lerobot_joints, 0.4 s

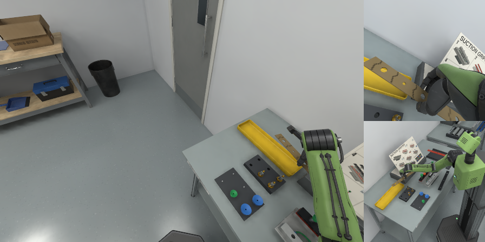R joints 16 34 104 -105 59, 486 -433 1035, -6 -2 -100, 42 -91 -1, 30, tips 15 24 124, 24 69 126, 6 69 125, -10 43 55. Torso joints 844. Base. Camera 130 12 1597, 66 11 -75, 17 -99 0
{"j1.pos": 16.0, "j2.pos": 34.2, "j3.pos": 103.5, "j4.pos": -104.8, "j5.pos": 58.8, "grip.pos": 31, "thumb_x.pos": 15.3, "thumb_y.pos": 24.1, "thumb_z.pos": 124.1, "index_x.pos": 23.7, "index_y.pos": 68.7, "index_z.pos": 125.7, "middle_x.pos": 6.3, "middle_y.pos": 69.0, "middle_z.pos": 125.0, "ring_x.pos": -9.9, "ring_y.pos": 42.8, "ring_z.pos": 55.4, "t1.pos": 843.6, "forward.pos": 0.0, "left.pos": 0.0, "turn_left.pos": 0.0}

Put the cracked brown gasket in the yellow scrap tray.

{"j1.pos": 15.6, "j2.pos": 34.4, "j3.pos": 104.1, "j4.pos": -105.0, "j5.pos": 59.1, "grip.pos": 16, "thumb_x.pos": 16.2, "thumb_y.pos": 34.1, "thumb_z.pos": 122.2, "index_x.pos": 23.1, "index_y.pos": 63.1, "index_z.pos": 124.6, "middle_x.pos": 6.1, "middle_y.pos": 64.3, "middle_z.pos": 123.6, "ring_x.pos": -9.9, "ring_y.pos": 42.9, "ring_z.pos": 55.3, "t1.pos": 843.6, "forward.pos": 45.7, "left.pos": 4.0, "turn_left.pos": 10.5}
